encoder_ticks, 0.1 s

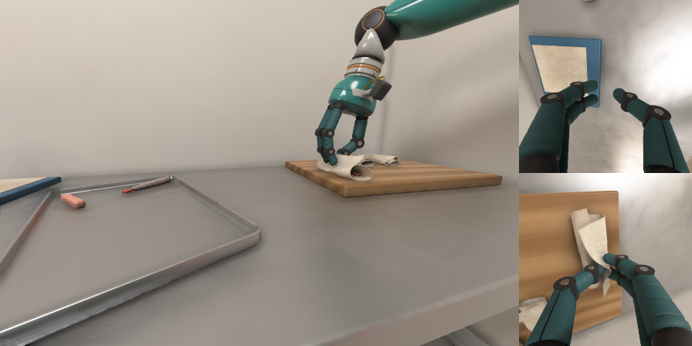R joints 123 90 -96 100 117 -70 -51, 520 -293 903, 4 27 -96, 13 95 28, 0, tips 0 -6 146, 12 5 148, -12 6 147. L joints 116 92 -79 113 97 -82 48, 507 308 935, 19 0 -98, -98 1 -19, 21, tips 0 20 145, 12 -19 146, -12 -18 147. Torso joints 378. Base. Head -18 12. Camera 183 -29 955, 93 -30 -21, -31 -95 0
3445,3068,951,3190,3382,1246,1468,0,0,-6,146,12,5,148,-12,6,147,3368,3098,1153,3338,3153,1120,2589,21,0,20,145,12,-19,146,-12,-18,147,378,0,0,2048,1844,2184

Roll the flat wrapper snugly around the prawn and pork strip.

3440,3074,953,3188,3391,1253,1456,0,0,-1,144,12,-1,145,-12,2,145,3368,3098,1153,3339,3153,1120,2589,22,0,20,145,12,-19,146,-12,-18,146,378,0,0,2048,1844,2184
